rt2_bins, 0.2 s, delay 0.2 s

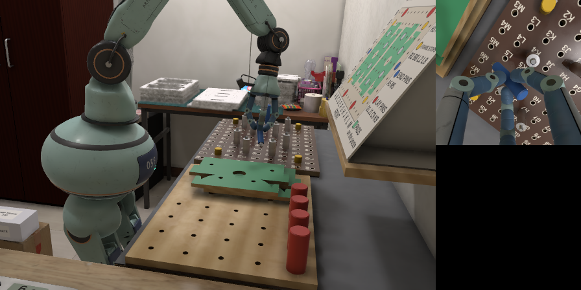R 417 82 990, -7 -26 -96, -15 96 -25, 14, tips 0 -12 145, 13 4 146, -18 8 147. Base. Camera 500 -1054 1311, -17 93 -32, 98 19 3

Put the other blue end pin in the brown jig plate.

0 128 120 128 156 136 128 255 128 128 128 128 128 128 128 128 128 128 128 128
